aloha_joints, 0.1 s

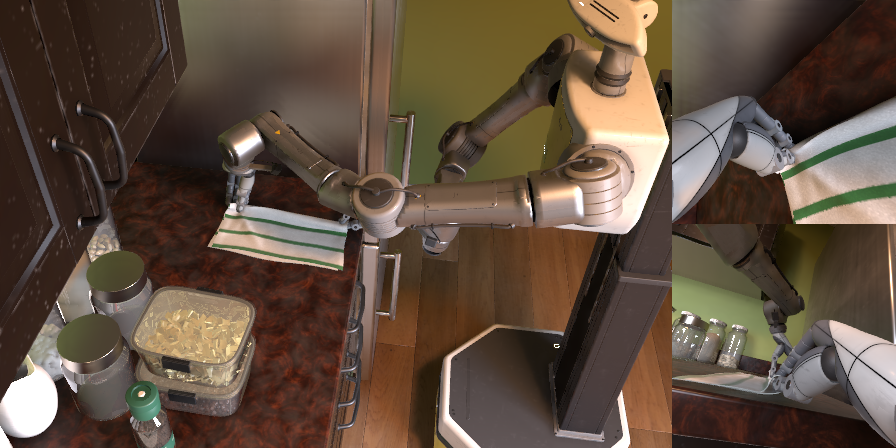R joints 32 18 -77 100 -66 -79 114, 561 68 942, 86 28 -43, 49 -22 85, 0, tips 17 42 134, 18 56 135, 7 48 71, -11 45 64. L joints 76 18 -53 49 77 -71 -48, 818 44 938, 16 25 -95, -14 96 23, 0, tips 18 -45 134, 25 -58 136, 6 -54 134, -11 -59 132. Torso joints 732. Camera 415 1296 2099, 10 -72 -69, -99 -14 1
[1.322, 0.322, -0.933, 0.855, 1.340, -1.233, -0.833, 0.00, 0.018, -0.045, 0.134, 0.025, -0.058, 0.136, 0.006, -0.054, 0.134, -0.011, -0.059, 0.132, 0.561, 0.320, -1.346, 1.752, -1.156, -1.384, 1.982, 0.00, 0.017, 0.042, 0.134, 0.018, 0.056, 0.135, 0.007, 0.048, 0.071, -0.011, 0.045, 0.064, 0.732]

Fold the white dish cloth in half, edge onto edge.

[1.327, 0.318, -0.933, 0.857, 1.338, -1.235, -0.827, 0.26, 0.015, -0.027, 0.134, 0.024, -0.075, 0.135, 0.006, -0.075, 0.136, -0.011, -0.073, 0.132, 0.558, 0.320, -1.347, 1.756, -1.159, -1.386, 1.980, 0.15, 0.015, 0.027, 0.134, 0.016, 0.074, 0.134, 0.007, 0.047, 0.079, -0.011, 0.044, 0.070, 0.732]
